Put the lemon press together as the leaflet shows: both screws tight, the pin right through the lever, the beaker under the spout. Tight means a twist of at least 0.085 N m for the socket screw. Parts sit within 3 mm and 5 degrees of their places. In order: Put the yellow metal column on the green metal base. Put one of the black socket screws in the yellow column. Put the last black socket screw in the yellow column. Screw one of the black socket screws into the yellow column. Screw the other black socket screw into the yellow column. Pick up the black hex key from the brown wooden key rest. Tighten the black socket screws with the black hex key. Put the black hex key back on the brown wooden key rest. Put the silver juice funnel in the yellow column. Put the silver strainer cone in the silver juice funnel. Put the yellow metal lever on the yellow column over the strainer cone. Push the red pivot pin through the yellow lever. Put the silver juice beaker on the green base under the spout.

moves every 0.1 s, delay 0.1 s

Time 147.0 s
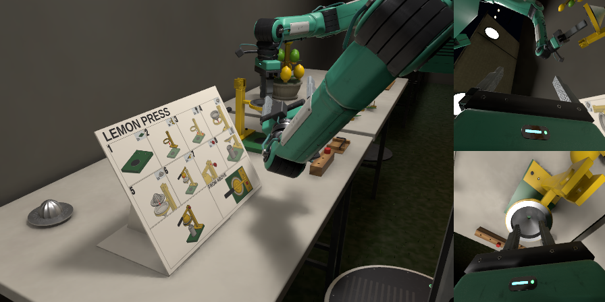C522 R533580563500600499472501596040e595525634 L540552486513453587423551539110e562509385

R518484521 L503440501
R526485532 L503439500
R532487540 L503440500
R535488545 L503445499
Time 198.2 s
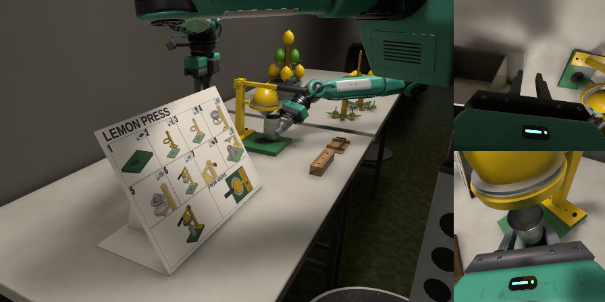C522 R537610565428554456448500585056e669572601 L485571514500600500548500588028e477498423

R491500493
hold
hold
hold
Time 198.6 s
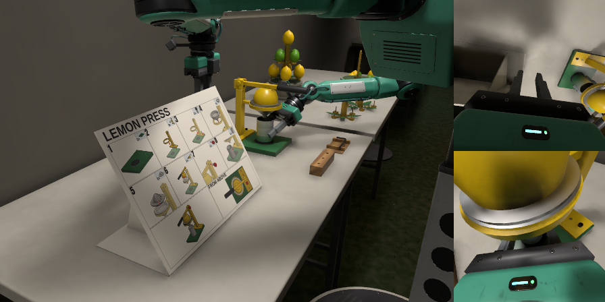C522 R532610561428554456448500586056e664574599 L485571514500600500548500588028e477498423

hold
hold
R500499501
R500500503
R500501502
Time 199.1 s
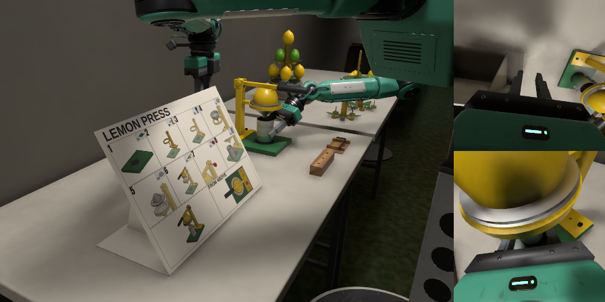C522 R532611562428554456448500586056e664574599 L485571514500600500548500588028e477498423

R501503501
R501503500
R502503500
R502502500501500500500
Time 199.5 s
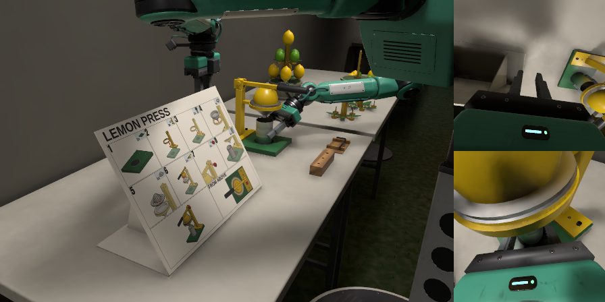C522 R532612563428554456448500586056e664574599 L485571514500600500548500588028e477498423

R501499500500500500500
hold
hold
R502499500
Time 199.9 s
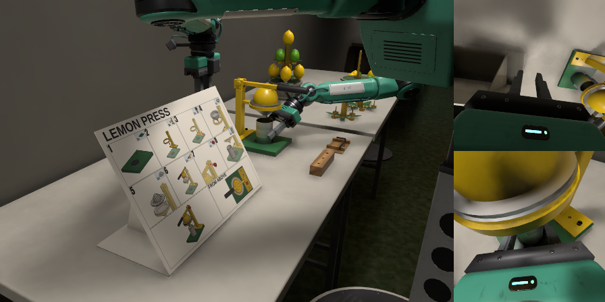C522 R532612563428554456448500586056e664574599 L485571514500600500548500588028e477498423

hold
hold
R501499500501500500524
hold
hold
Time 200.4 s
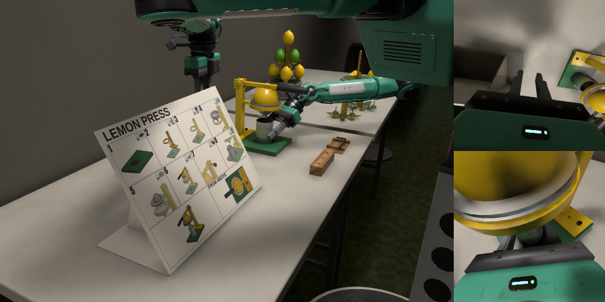C522 R532612563428554457448499586078e664574599 L485571514500600500548500588028e477498423

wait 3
R502499500
R509498503
R517497507
R522496511
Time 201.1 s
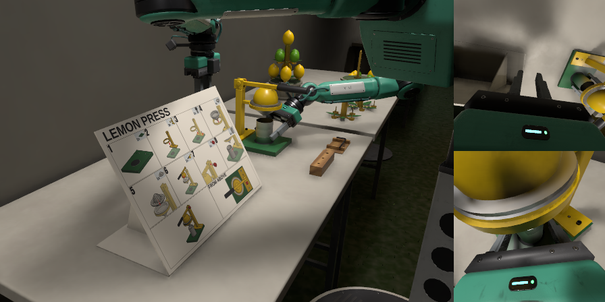C522 R533612563428554457448499586080e665574599 L485571514500600500548500588028e477498423

R524496514
R525494516
R526493517
R530487524
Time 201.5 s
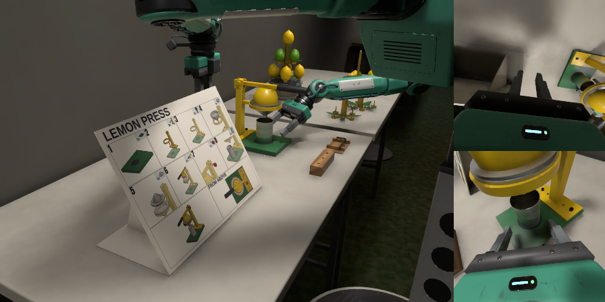C522 R544610570428554457448499586080e678568604 L485571514500600500548500588028e477498423

R534480532
R533472540
R526466542
R518462543
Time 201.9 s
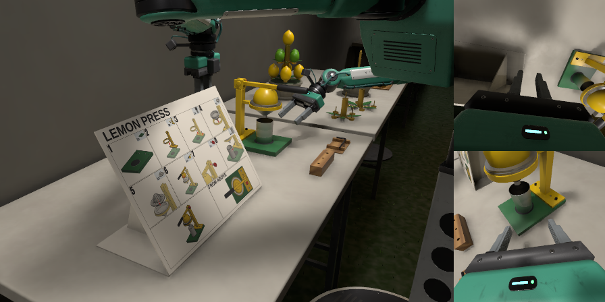C522 R557602583428554457449499586080e689560609 L485571514500600500548500588028e477498423

R514460544
R511459544
R509457544
R506459541
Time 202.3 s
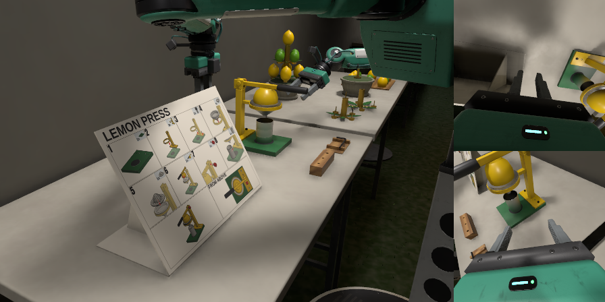C522 R563585603428554457448499586080e695549615 L485571514500600500548500588028e477498423

R504462539
R503471530
R502479521
R501488511
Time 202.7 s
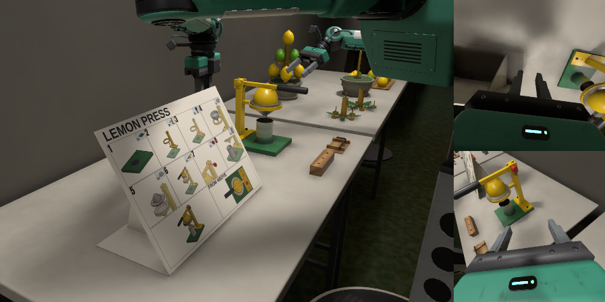C522 R565569619428554457448499586080e695541620 L485571514500600500548500588028e477498423

hold
hold
hold
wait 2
R500500498
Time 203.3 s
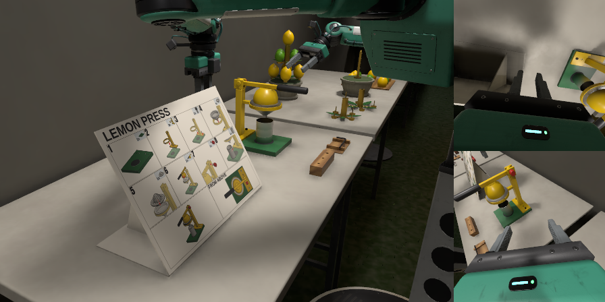C522 R565567622428554457448499586080e694540621 L485571514500600500548500588028e477498423

hold
hold
hold
hold
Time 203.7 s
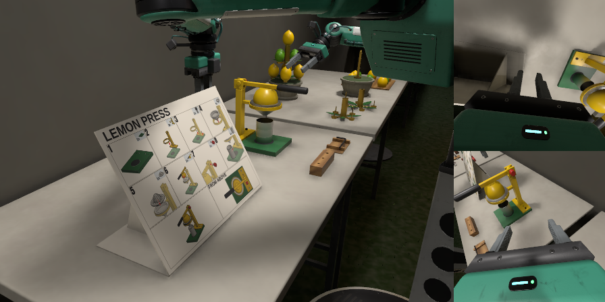C522 R565567622428554457448499586080e694541621 L485571514500600500548500588028e477498423

hold
hold
hold
hold
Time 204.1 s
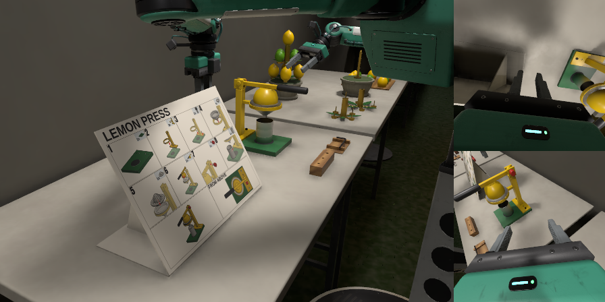C522 R565567622428554457448499586080e694541621 L485571514500600500548500588028e477498423

hold
hold
hold
hold
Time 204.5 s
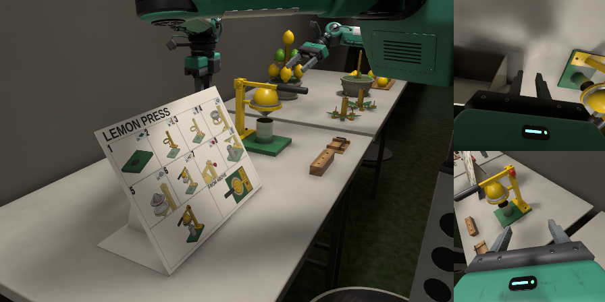C522 R565567622428554457448499586080e694541621 L485571514500600500548500588028e477498423

done
